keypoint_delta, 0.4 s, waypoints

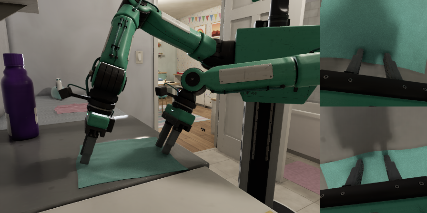R -196 239 529, -32 94 -11, -32 0 95, 44. L 9 243 596, -44 89 -15, -33 -1 94, 44. Camera 260, 0 20 98, 100 0 0

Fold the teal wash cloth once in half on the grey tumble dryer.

R500506500 L500506501
